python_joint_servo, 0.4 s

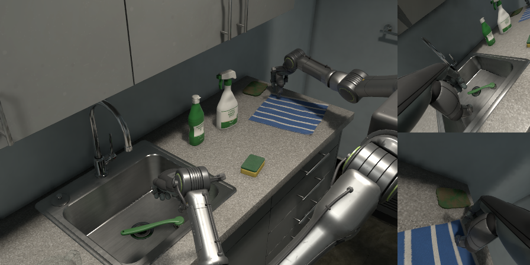R joints 48 35 41 15 -60 23, 839 -589 944, 0 1 -100, 85 -53 -1, 20, tips 18 29 148, 18 82 149, 8 52 89, -12 48 79, -25 47 71. L joints 13 52 123 53 -75 12, 581 390 1064, 16 -6 -98, -92 34 -17, 44, tips 18 -25 148, 25 -86 149, 5 -86 149, -15 -87 145, -33 -90 130. Torso joints 837. Camera -124 1068 1963, 56 -62 -55, -75 -66 -2
right.servo_j([0.846, 0.608, 0.719, 0.263, -1.051, 0.401])
right.gripper.move(0.020)
right.move_thumb(0.018, 0.029, 0.148)
right.move_index(0.018, 0.082, 0.149)
right.move_middle(0.008, 0.052, 0.089)
right.move_ring(-0.012, 0.048, 0.079)
right.move_little(-0.025, 0.047, 0.071)
left.servo_j([0.230, 0.899, 2.149, 0.926, -1.302, 0.214])
left.gripper.move(0.044)
left.move_thumb(0.018, -0.025, 0.148)
left.move_index(0.025, -0.086, 0.149)
left.move_middle(0.005, -0.086, 0.149)
left.move_ring(-0.015, -0.087, 0.145)
left.move_little(-0.033, -0.090, 0.130)
torso.move(0.837)

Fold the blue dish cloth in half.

right.servo_j([0.883, 0.591, 0.586, 0.249, -0.947, 0.382])
right.move_middle(0.008, 0.051, 0.088)
right.move_ring(-0.012, 0.047, 0.078)
left.servo_j([0.231, 0.898, 2.149, 0.925, -1.303, 0.214])
left.move_middle(0.005, -0.087, 0.149)
